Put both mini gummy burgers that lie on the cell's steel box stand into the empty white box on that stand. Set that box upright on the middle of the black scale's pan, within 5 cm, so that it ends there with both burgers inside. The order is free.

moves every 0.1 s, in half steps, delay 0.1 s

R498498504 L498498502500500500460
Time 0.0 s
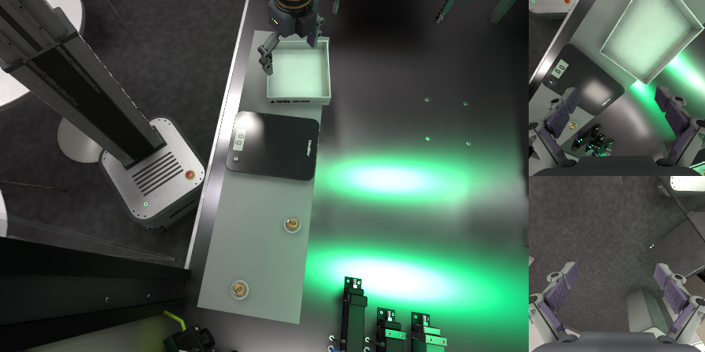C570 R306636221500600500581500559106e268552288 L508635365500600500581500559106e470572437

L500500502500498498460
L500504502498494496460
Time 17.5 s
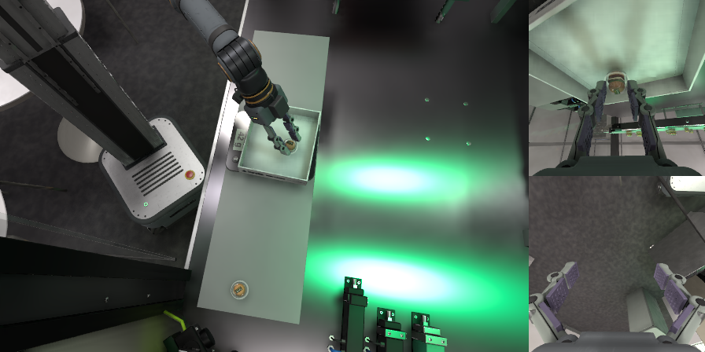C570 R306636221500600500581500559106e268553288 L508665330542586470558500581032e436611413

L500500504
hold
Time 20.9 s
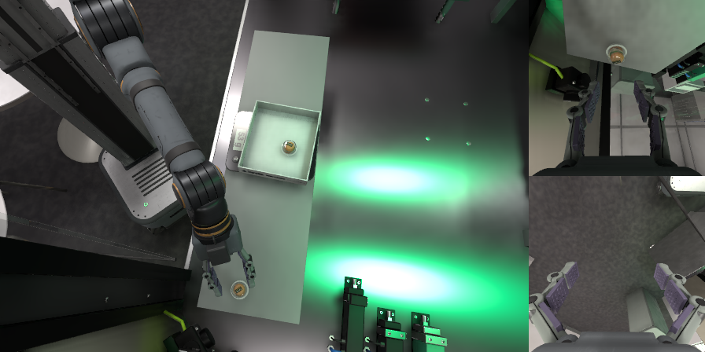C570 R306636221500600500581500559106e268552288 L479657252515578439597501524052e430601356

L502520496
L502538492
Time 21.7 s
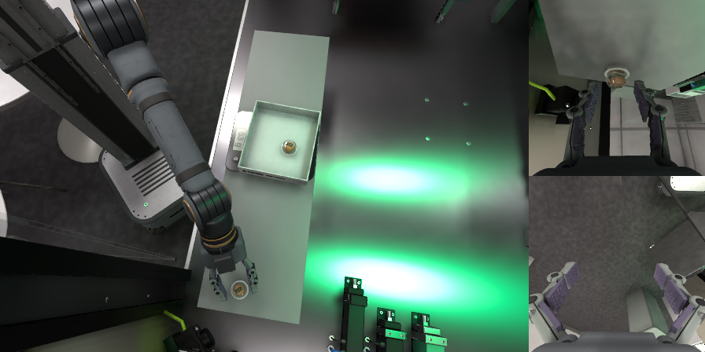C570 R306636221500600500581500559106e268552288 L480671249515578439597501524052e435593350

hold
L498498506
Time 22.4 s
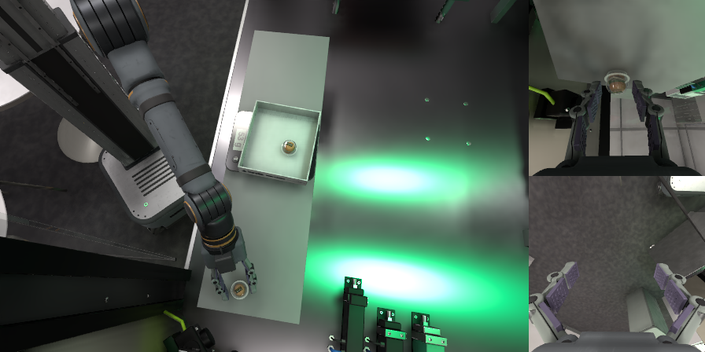C570 R306636221500600500581500559106e268552288 L479672249515578439597501525042e437592349

hold
L500494504
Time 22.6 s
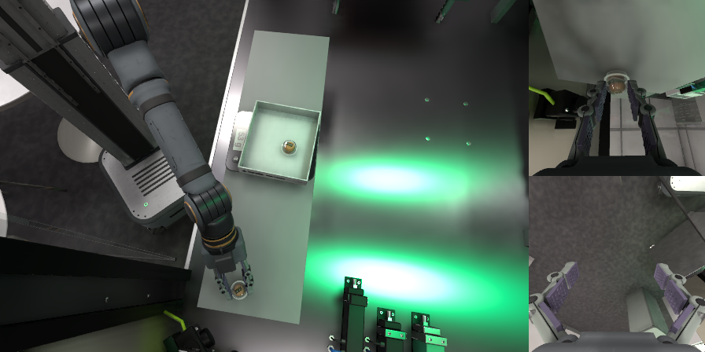C570 R306636221500600500581500559106e268552288 L479672249515578439597501525032e437591349

L500486504500500498497
L500472504
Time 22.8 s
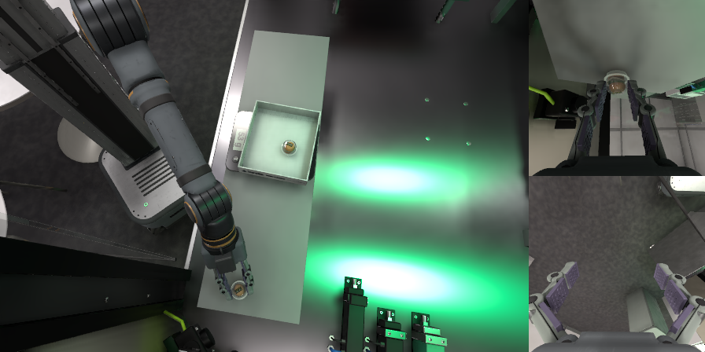C570 R306636221500600500581500559106e268552288 L480672249515578439597501525032e437591349

L498452506
L498436506
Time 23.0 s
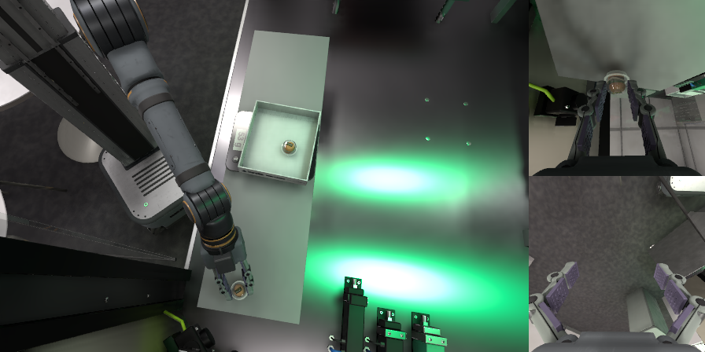C570 R306636221500600500581500559106e268552288 L480670249515578439597500525032e436593350

L498430504
L500434502
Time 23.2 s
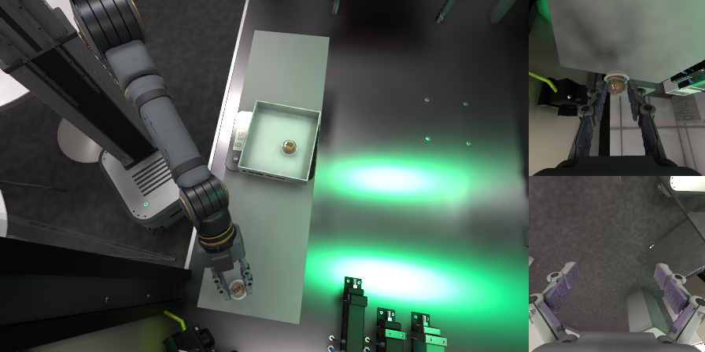C570 R306636221500600500581500559106e268552288 L479664249516578439597500525032e433596352

L500448502
L500464502
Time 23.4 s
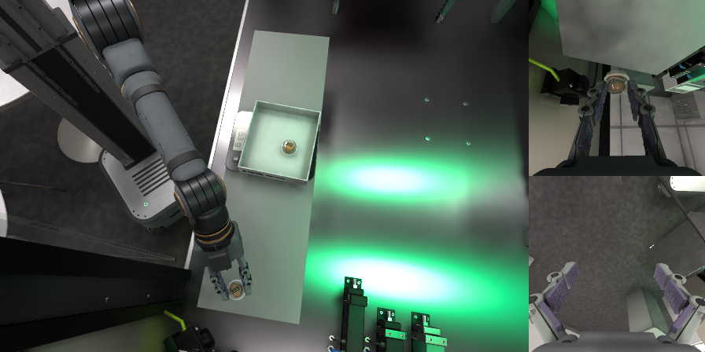C570 R306636221500600500581500559106e268552288 L479658249516578439597500525032e431598354

L498480502
L500490502
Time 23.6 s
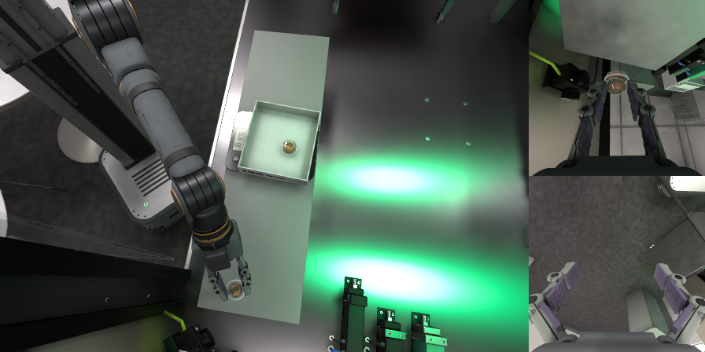C570 R306636221500600500581500559106e268552288 L479655249516578439597500525032e431599354

hold
hold
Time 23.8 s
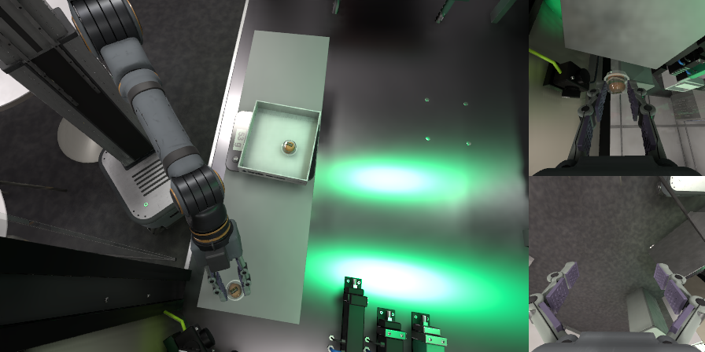C570 R306636221500600500581500559106e268552288 L479655249515578439597500525032e430599354

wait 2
L502496518500498500500
L505496536500492500500
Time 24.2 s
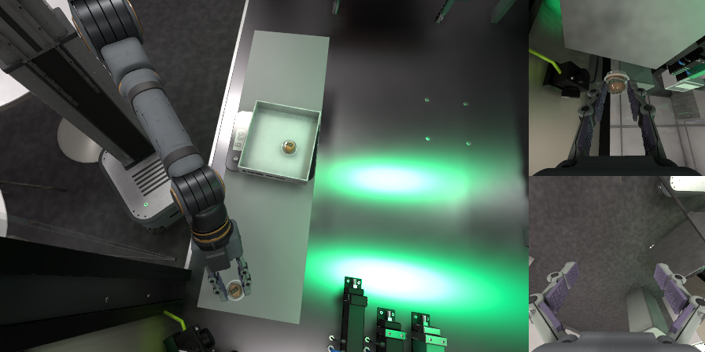C570 R306636221500600500581500559106e268552288 L479655249515578439597500525032e431599354

L513498568500486500500
L518500592498480502500
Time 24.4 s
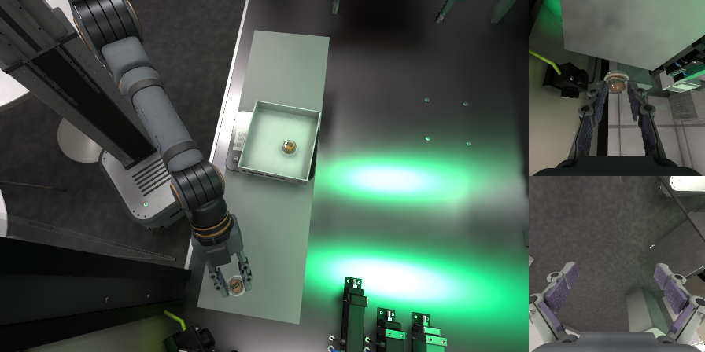C570 R306636221500600500581500559106e268552288 L480655253517578440596500527032e429601356

L524500615498476500500
L525500625500474500500
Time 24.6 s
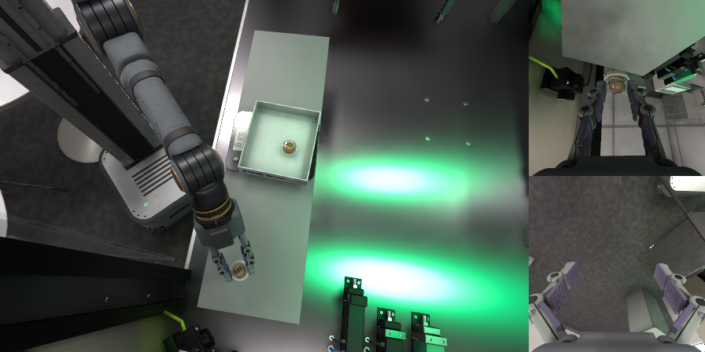C570 R306636221500600500581500559106e268552288 L482655261520578441594501533032e427605362

L525500629500472500500
L525500631500472500500
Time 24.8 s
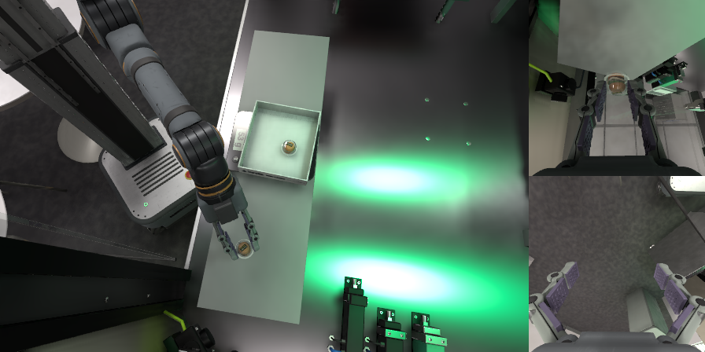C570 R306636221500600500581500559106e268552288 L484654272525578442592500540032e424610370

L525500631500470500500
L527500631502470500500
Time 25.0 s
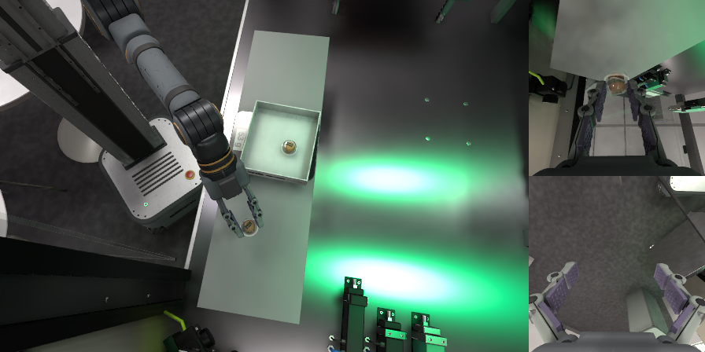C570 R306636221500600500581500559106e268552288 L486654283530577444588501548032e422613379

L527500631502470500500
L527500633502472500500
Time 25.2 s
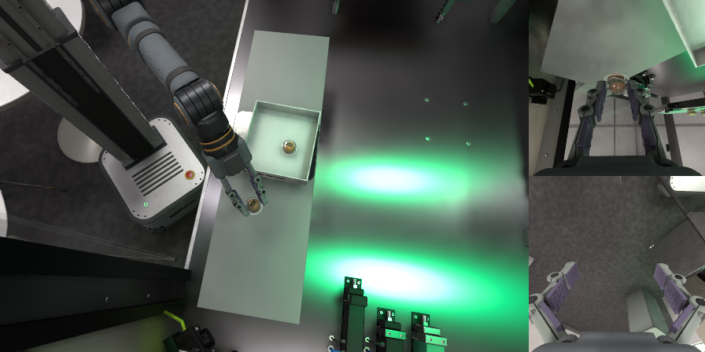C570 R306636221500600500581500559106e268552288 L488654294535578447583501556032e421615388

L527502633500472500500
L527500633500470500500
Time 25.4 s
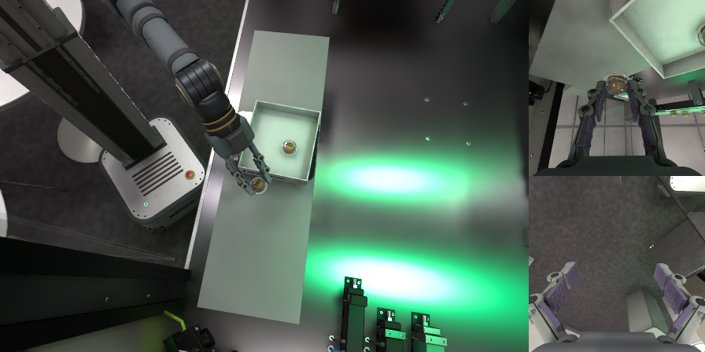C570 R306636221500600500581500559106e268552288 L490654305539578451578500562032e421616397

L527500631500470500500
L525502631502470500500
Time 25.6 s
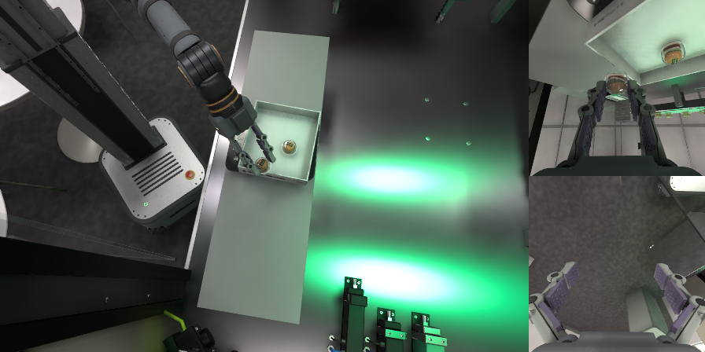C570 R306636221500600500581500559106e268552288 L493654317543578454572501569032e423616408

L523512623502474500500
L522524606500476500500
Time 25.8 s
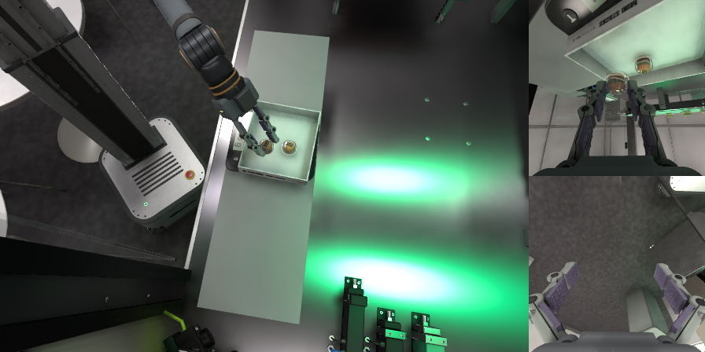C570 R306636221500600500581500559106e268552288 L495654328547578458566501575032e426613419

L516540574500484500500
L509554544500490500500
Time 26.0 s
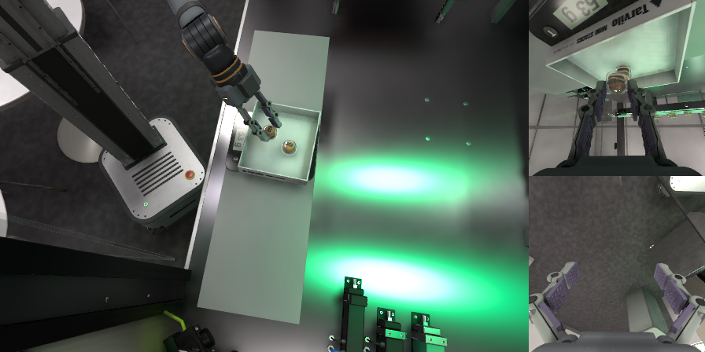C570 R306636221500600500581500559106e268553288 L497657337549578461561501579032e429609429

L504552518
L500542506
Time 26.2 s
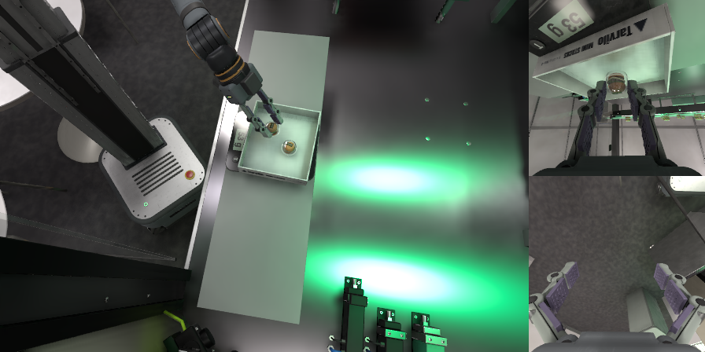C570 R306636221500600500581500559106e268553288 L497662340550578463559501581032e429607432

L500522502
L500510504500500500520
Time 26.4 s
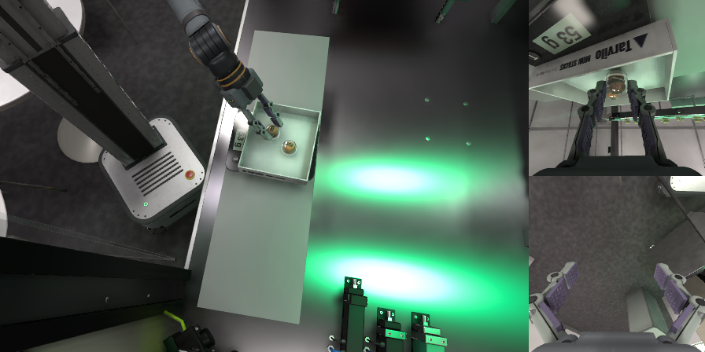C570 R306636221500600500581500559106e268553288 L497665340550578463559501581032e427608430

hold
hold
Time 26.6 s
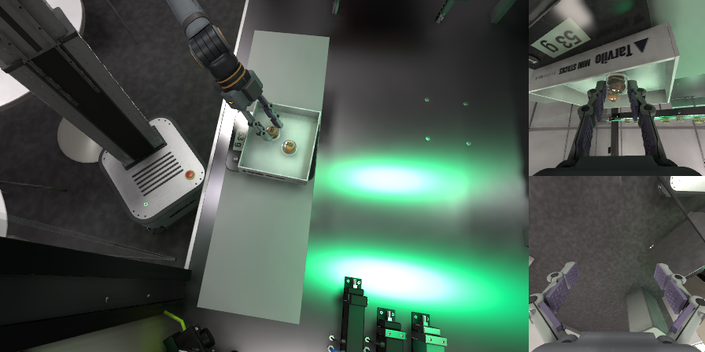C570 R306636221500600500581500559106e268553288 L497666340551578463559501581032e427609430

L500498502
hold
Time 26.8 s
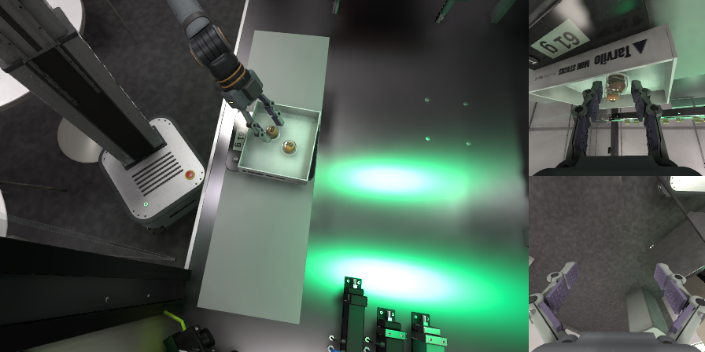C570 R306636221500600500581500559106e268553288 L497666340550578463559501581050e427609430

hold
hold
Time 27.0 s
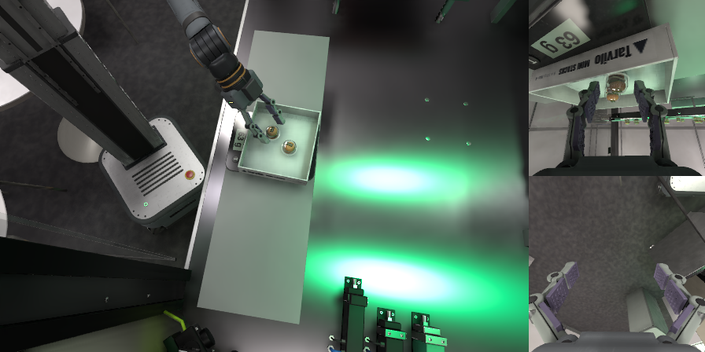C570 R306636221500600500581500559106e268553288 L497666340550578463559501581052e427609430

hold
L500484502
L500468504
